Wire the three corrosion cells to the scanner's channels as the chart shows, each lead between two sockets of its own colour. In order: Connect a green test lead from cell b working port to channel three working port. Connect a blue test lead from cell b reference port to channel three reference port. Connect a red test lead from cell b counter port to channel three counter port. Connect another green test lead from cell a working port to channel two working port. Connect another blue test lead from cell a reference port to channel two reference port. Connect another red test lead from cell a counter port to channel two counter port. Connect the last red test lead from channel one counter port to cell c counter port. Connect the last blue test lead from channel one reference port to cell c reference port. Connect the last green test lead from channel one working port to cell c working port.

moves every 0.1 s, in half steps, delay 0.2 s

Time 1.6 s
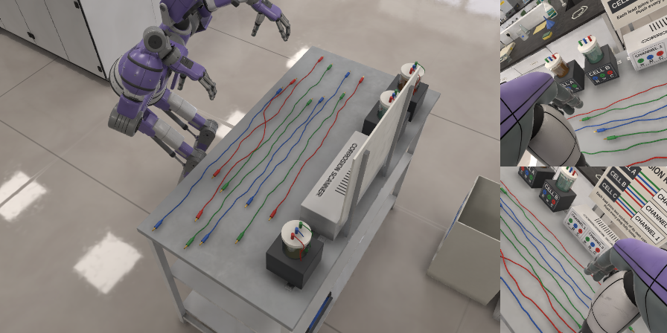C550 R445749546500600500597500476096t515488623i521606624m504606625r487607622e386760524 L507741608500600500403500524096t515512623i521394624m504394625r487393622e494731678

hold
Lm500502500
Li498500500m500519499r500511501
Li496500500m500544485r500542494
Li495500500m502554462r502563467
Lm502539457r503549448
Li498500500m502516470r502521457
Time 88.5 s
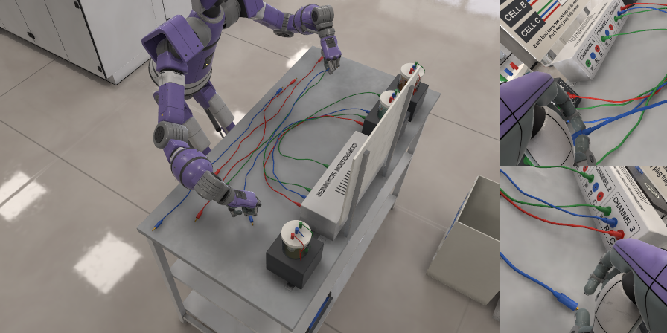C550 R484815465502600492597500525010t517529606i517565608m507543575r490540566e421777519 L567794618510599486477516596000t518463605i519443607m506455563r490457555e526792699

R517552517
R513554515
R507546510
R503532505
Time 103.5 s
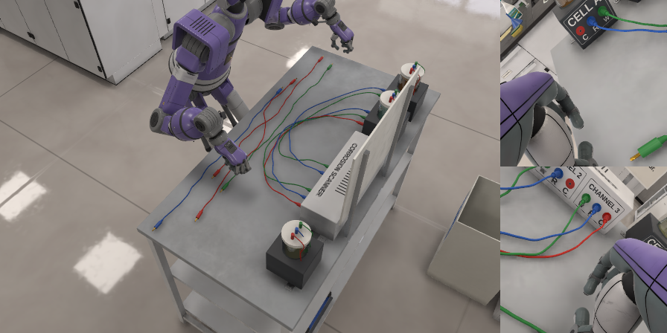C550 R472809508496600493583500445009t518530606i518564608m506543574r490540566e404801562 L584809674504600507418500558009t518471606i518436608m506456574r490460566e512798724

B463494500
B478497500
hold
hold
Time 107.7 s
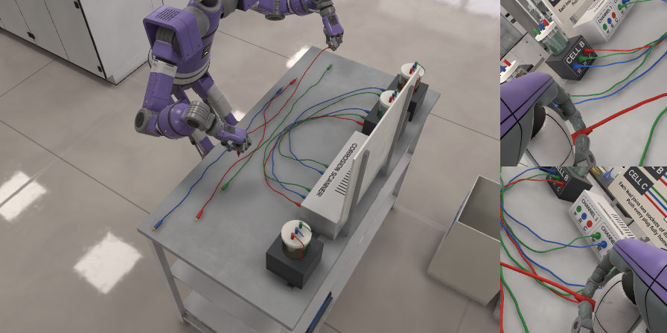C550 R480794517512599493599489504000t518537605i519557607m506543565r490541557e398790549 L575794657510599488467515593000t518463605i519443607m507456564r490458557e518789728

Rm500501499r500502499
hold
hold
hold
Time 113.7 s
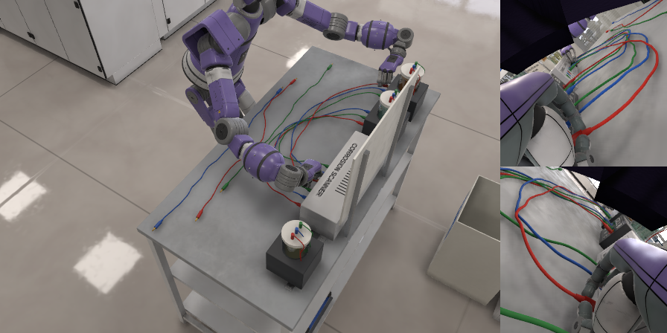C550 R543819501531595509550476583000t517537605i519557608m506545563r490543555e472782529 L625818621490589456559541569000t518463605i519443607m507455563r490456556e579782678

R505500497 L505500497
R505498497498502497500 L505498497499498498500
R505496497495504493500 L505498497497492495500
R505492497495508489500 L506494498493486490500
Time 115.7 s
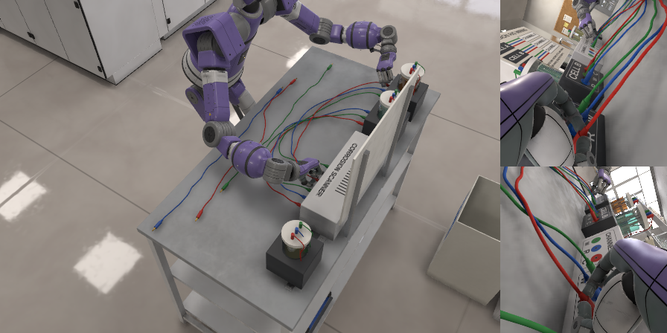C550 R546816499555583487556476580000t518537606i518558608m506545563r490543555e460793535 L628815619525578442550541576000t518464606i519443607m507455563r490456556e565796690

R509498492498502494500 L511498498498498497500
R512496489501500502500 L515500494502500503500
R514496488502500503500 L517500493502500503500
R514498485 L519500492
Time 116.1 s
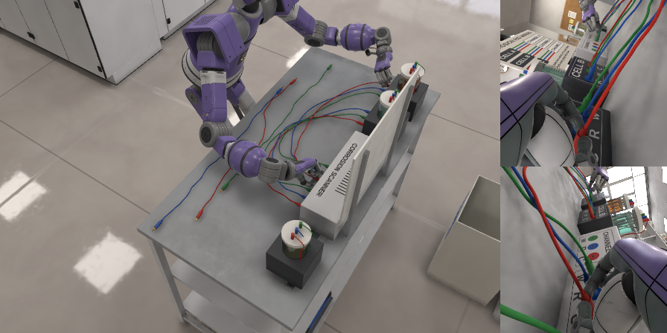C550 R547816499562576481555476580000t518537605i518558608m506545563r490543555e458796538 L629815618534571439551541576000t518464607i519444607m507455563r490456556e561799691

R515498487 L517500493
R514496488 L515498494
R515496487 L517498493
R517496486 L519498492500498500500
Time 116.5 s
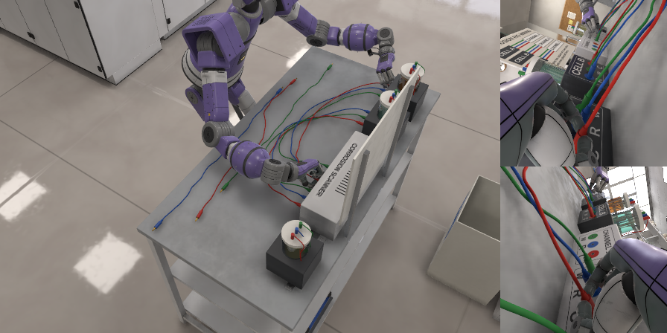C550 R548816498560578482555476580000t518537605i518557608m506545563r490543555e460794537 L630815617532573439551541576000t519464606i519444606m507455563r490456556e563798689

Lt502479486i504519488
hold
L517498493500498500500
hold
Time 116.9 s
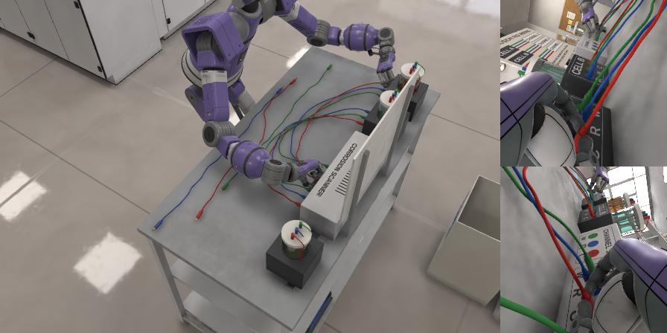C550 R548816498560578482555476580000t519538604i519557607m506545563r490543555e461794537 L630815617532573439551541576000t520464606i519444606m507455563r490456556e564797689

hold
R504494495t501511495i502489494 L506498501t499490495i502511494
R496492501t500499500i500499500 L499496506t500501500i500501500
R494492502i500501500 L496496505i500500499
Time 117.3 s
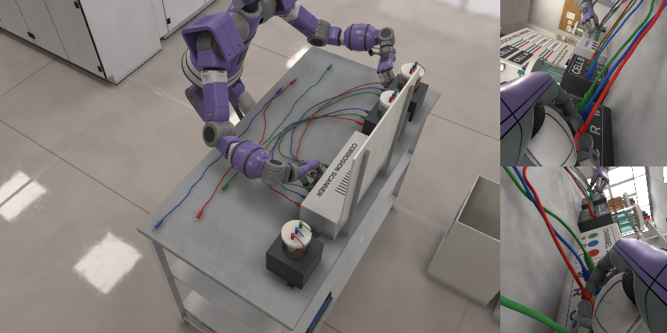C550 R548816498561578482555476580000t519538604i519557607m506545563r490543555e461794537 L630815617532573439551541576000t521463605i519443608m507455563r490456556e564797689

R494490502t500499499i500501499 L495494506t501502500i500499499
R491482504t500499500i500501499 L490482507t500502499i500498499
R487472509501502502500t500498500i500501499 L483468511501498502500t500503501i500498500
R479462515506514505500t499495501i499505500m500499504r500498504 L474454518503492505500t498505501i499494500m500501504r500502504
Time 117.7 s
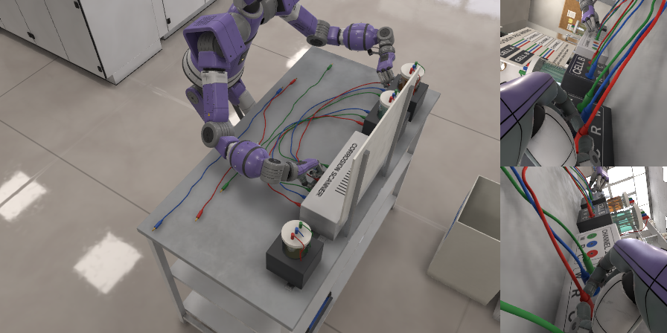C550 R548815498561577481555476580002t519535605i518559608m506545563r490543555e459795537 L630815618533573440550541576002t521466605i518441608m507455563r490456556e563798690

R472454519511526509500t499496501m500498507r500497506 L463446528504482509500t497504501m500501506r500503506
R464452525515538511500t499497501m500498508r500497507 L448448548507468517500t498502500m500500506r500503507
R455456530519544514500m500500506r500499506 L437456567511458524500t499500500m500500506r500501505
R449468535519546514500m500500504r500500504e442510525 L434472581512452525500t499500500m500500505r500500504
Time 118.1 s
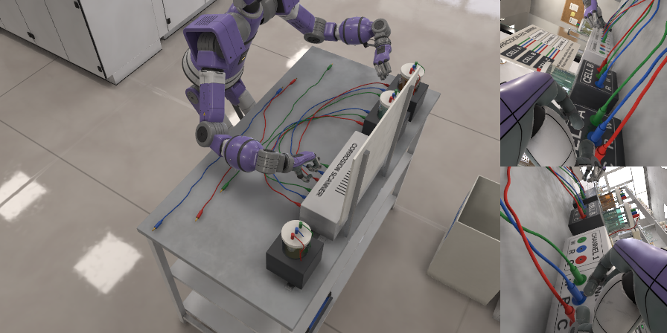C550 R543808500556580479564475573007t518531605i518563607m506544567r490541559e452795538 L625806622534575443543541580009t519471606i518436608m507456566r490459560e559798697

R447478536519546514500 L437486592512450525500m500501504e417498574
R444488538519546514500m500500502r500500501 L441494598514450527500e414500561
R442494539520548515500r500500501 L442500603512450528500e415498549
R441498541520548515500 L443502604514448527500e416496540
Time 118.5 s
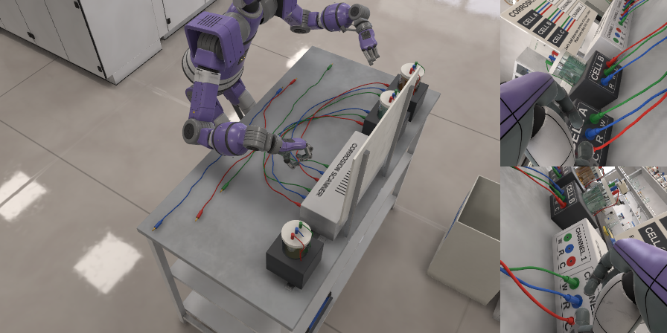C550 R532801507539588474586475544009t518530606i518564608m506543573r490540565e440797543 L611800640536585463507537593010t518471606i517435608m507456573r490460565e543798715

R442502539519546514500 L447506604515450529500e422494531
R442506535520546515500t500499500 L452510608515450529500e428492525
R439512532520548515500 L458516609515450529500e433492519
R438520523520548515500 L470522601514452527500
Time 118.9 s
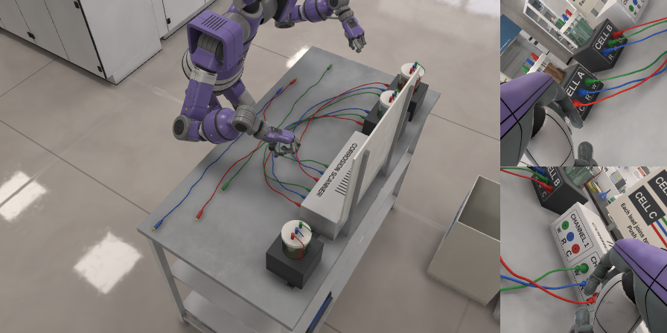C550 R519800516521595476598480508009t518530606i518564608m506543574r490540566e430799550 L599800662529595484465526590010t518471606i517435608m507457574r490460566e525797725

R440526512520546515500 L482526595512456525500
R452532497517540515500 L497532577512464521500
R467534487515536511500 L508532558509472516500
R482524488510522508500 L509520530504484509500
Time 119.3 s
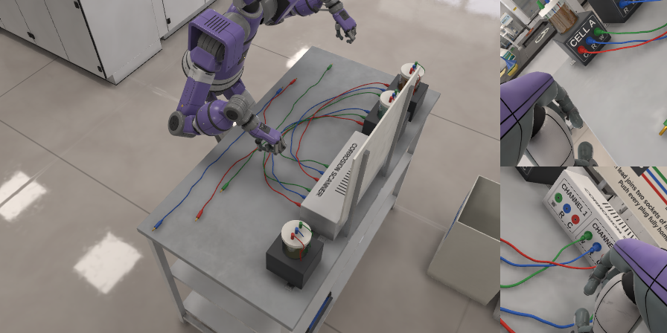C550 R505804521504599486596492472010t518529606i518564608m506543574r490540566e425801557 L592804684513599500433509574010t518471606i517435608m507457574r490460566e513795728

L503508512502494503500
hold
hold
hold
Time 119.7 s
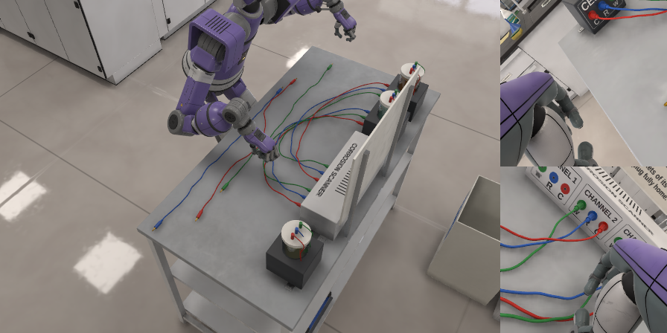C550 R500809520497600493590500456010t518529606i518564608m506543574r490540566e425802559 L593809693505600505424501564010t518471606i517435608m507457574r490460566e512795729

B499498500
B498494500
B496489500
B495485500
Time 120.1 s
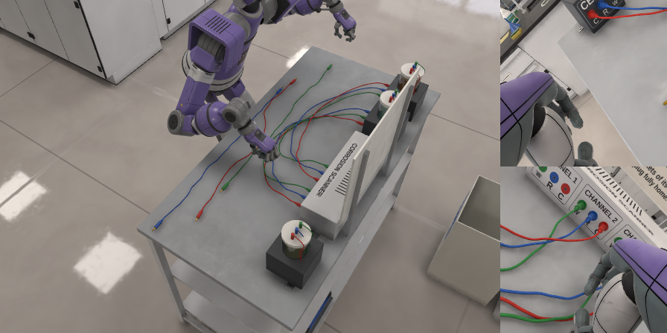C550 R500809520497600493590500456010t518529606i518564608m506543574r490540566e424802559 L592809692505600506424500565010t518471606i517435608m507457574r490460566e512795729

B494481500
B493478500
B491475500
B490471500
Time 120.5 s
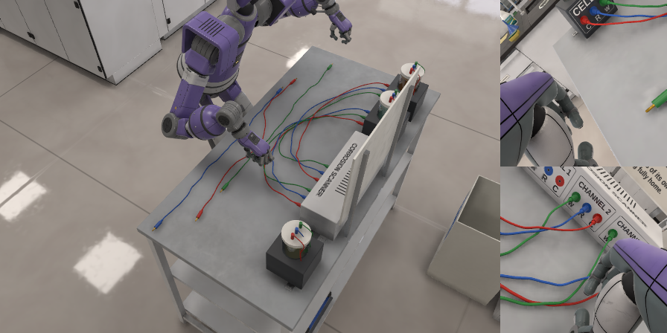C550 R494809515497600493590500456010t518529606i518564608m506543574r490540566e419802555 L587809688505600506424500565010t518471606i517435608m507457574r490460566e507795725

R497500499 B490469500
B489466500
B488465500
B487463500
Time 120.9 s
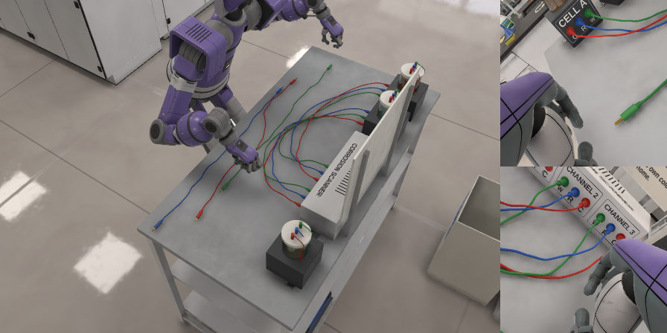C550 R483809507497600493590500456010t518529606i518564608m506543574r490540566e409802547 L576809680505600506424500565010t518471606i517435608m507457574r490460566e497795717

B487463500
B487461500
B488461500
B488462500
